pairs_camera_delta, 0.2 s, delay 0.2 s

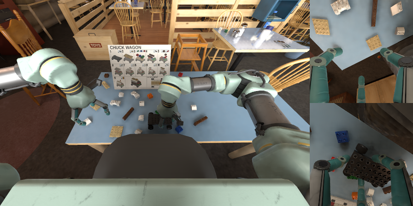R 57 90 553, 0 61 79, -100 0 0, 67, tips 0 -40 146, 33 18 146, -42 23 147. L -278 45 476, 0 62 79, 100 0 0, 102, tips 0 59 147, 51 -29 147, -51 -29 147. Base. Head 0 52. Camera 1284, 0 -62 -79

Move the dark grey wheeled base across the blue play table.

R: position x=-4 y=+26 z=+24 rotation rx=-0.2 ry=-0.6 rz=-0.1 grip=-15 thumb thumb_x=+0 thumb_y=+9 thumb_z=-2 index index_x=-14 index_y=-8 index_z=-4 middle middle_x=+14 middle_y=-8 middle_z=-3 | L: position x=+0 y=+0 z=+0 rotation rx=+0.0 ry=+0.0 rz=+0.0 grip=-1 thumb thumb_x=+0 thumb_y=-1 thumb_z=+0 index index_x=-1 index_y=+0 index_z=-1 middle middle_x=+1 middle_y=+0 middle_z=-1 | base forward=+0 left=+0 turn_left=+0.0 | head pan=+0.1 tilt=+0.0
